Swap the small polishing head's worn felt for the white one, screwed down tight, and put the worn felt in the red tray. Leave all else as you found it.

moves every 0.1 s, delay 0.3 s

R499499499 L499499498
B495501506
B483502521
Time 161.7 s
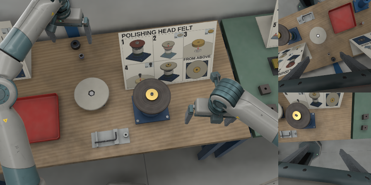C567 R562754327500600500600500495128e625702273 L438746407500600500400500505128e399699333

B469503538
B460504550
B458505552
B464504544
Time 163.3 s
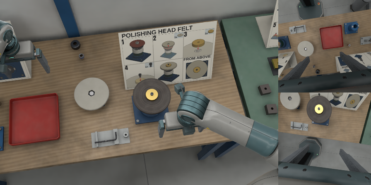C567 R538754319500600500599500514128e611702278 L401746372500600500401500486128e378699293

R501501502500500500460 L507505492502495499460
R503503508500499500460 L516513486504489497460
R505506515500499500460 L528522477506482496460
R506508520500498500460 L536528470507476494460
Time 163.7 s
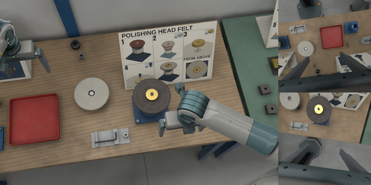C567 R538754319500600500599500514124e611702278 L401746373500600500401500485127e378699293

R508510524501498500460 L542532465508472493460e474488474
R510512528501498500460 L544534463509471492467e480486474
R511512531501498500472 L545534462509470492500e488484476
R512513533500498500500 L545535462509470491500e497483480
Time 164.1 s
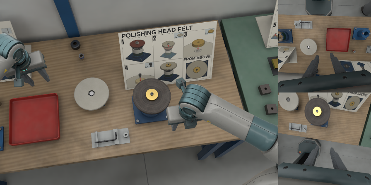C567 R540756325500600499599500516034e611704280 L411754365503600508407506464035e370697287

R512514533500497499500 L545535462509470491500
R512514533501497499500e494506514 L545535462509470491500
R511514533e494506513 L545534462509470492500
R512513533501498500500e494506513 L544534463509470492500
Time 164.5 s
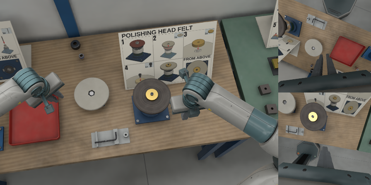C567 R544761336499600499598501518000e611708284 L427766353506598521426519435014e365690278

R512513532501498500500 L542533464508470492500
R511513531501497500500 L540533464508471492500
R510513530 L538533466507473493500
R510512529501498500500 L535533466507475493500e590477491
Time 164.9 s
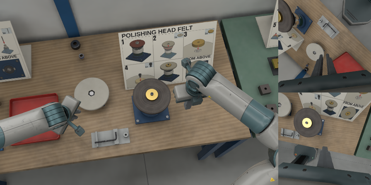C567 R548766348500600499598501521000e609710288 L442779341504594534456533417014e375680273

R509511527501498500500 L531534469507476494500e584489497
R508509524501498499500 L527536472506477494500e566505512
R507508522501498499500 L523538476506478494500e545521531
R505507520501498499500 L518544482505483495500e523537550
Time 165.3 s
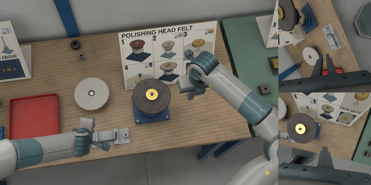C567 R552771358499600499597501524000e607713293 L456790330499590544486543411014e402669269

R504507519 L513549487e516546555
R504506515501499500500 L509545492e512543547
R504504512 L505536495e506536537
R503502506 L502521497e500525524
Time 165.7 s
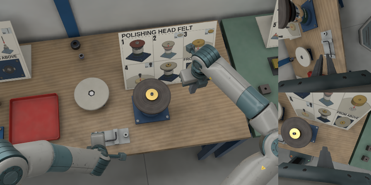C567 R555774366500600499596500526000e604714297 L463804323493587549509549414014e421673277

Le497514514
L499503499500500499500
hold
hold
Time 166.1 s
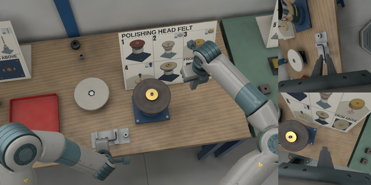C567 R556776371500600500596500527000e603716299 L466816322493587549511550414014e424686291

L499499499
hold
hold
R498497497 L498498498
hold
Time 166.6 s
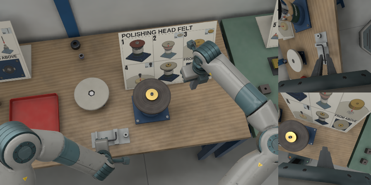C567 R556776371500600500596500527000e603716299 L465817322493587549512550414014e423688292

L498498498
hold
hold
L499506503
L499512507e497518515
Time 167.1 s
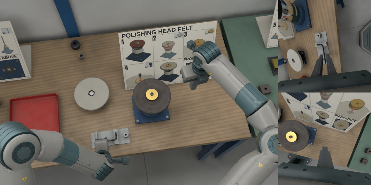C567 R556776370500600500596500527000e603716299 L465816321493587549512550414014e422687292

L499516510501500500500e492526522
L499515510e492525520
L499512508e496519515
L499509505e499513510
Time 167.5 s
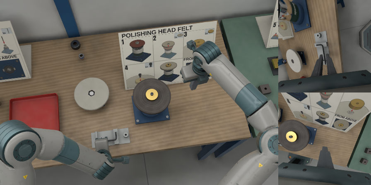C567 R556776370500600500596500527000e603716299 L465819323493587549512550414014e422689294

L499505502e500508506
Le500505503
L499500500
hold
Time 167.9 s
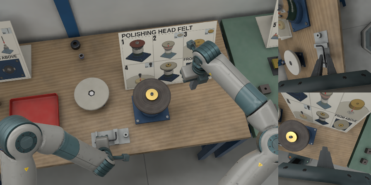C567 R556776370500600500596500527000e603715299 L465823326493587550512550414014e420696299

L499499499500500500486
hold
hold
hold
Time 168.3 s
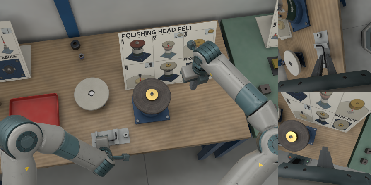C567 R556776370500600500596500527000e603716299 L465824326493586550512550414012e420697300

L499496499
L499488499
L500483499
L500481499
L500485498
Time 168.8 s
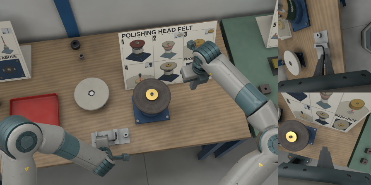C567 R556776370500600500596500527000e603716299 L465823326493586550512550414005e420697300

L499491499
hold
hold
hold
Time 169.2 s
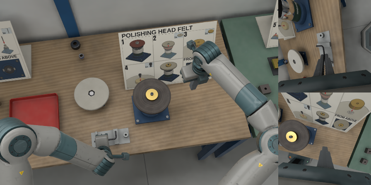C567 R556776370500600500596500527000e603716299 L465817326493586550512550414005e418692296

L501489501497496495500
L504477503494492489500e470489490
L508461506489487481500
L512449509486483476500
L516441511485481472500
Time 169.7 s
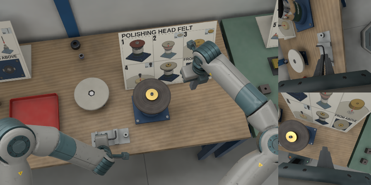C567 R556776370500600500596500527000e603716299 L465817326493587549513549414005e417691296

L520437513484480470500
L526438515483478468500
L532441517481477466500e453524503
L539448519480476465500
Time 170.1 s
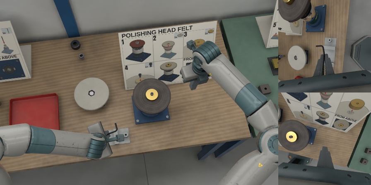C567 R556776370500600500596500527000e603716299 L469801329508593536540530413005e397687290

L544455521479475463500
L550467521479474463500
L555476523480474463500
L560485524482476466500
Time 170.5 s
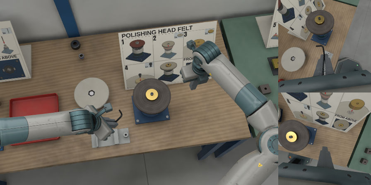C567 R556776370500600500596500527000e603716299 L479781335537590522566491426005e380693290

L563492525483479469500
L560498522484481471500
L552503520486482474500
L535508513490486480500
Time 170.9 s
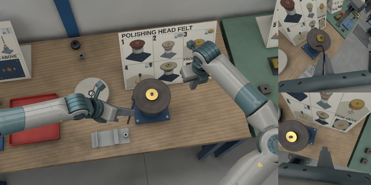C567 R556776370500600500596500527000e603716299 L498771344566573518571446455005e378704296

L520510506494491487500
L509509501
hold
hold
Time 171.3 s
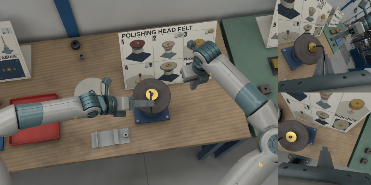C567 R556776371500600500596500527000e603716299 L516772352582553523557420481005e386710303

hold
hold
hold
hold
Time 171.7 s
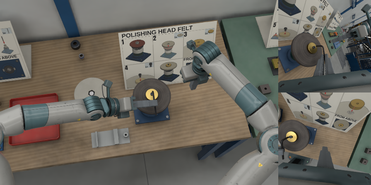C567 R556776370500600500596500527000e603716299 L518774353584549524553417485005e389710304

hold
L500499497
hold
hold
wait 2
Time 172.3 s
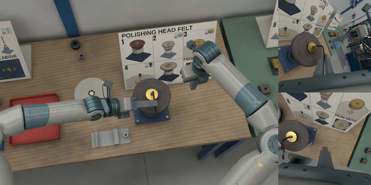C567 R556776370500600500596500527000e603716299 L519774352584549524553417485005e389710304

L499500499
L498502500
L497504500
L497504500
L498504499
L499504499
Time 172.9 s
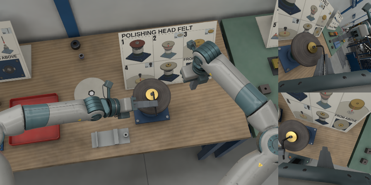C567 R556776370500600500596500527000e603716299 L518775352584549524553417485005e389710304

L500503498
L500502497
L499500497499499500500
L499499496497499500500
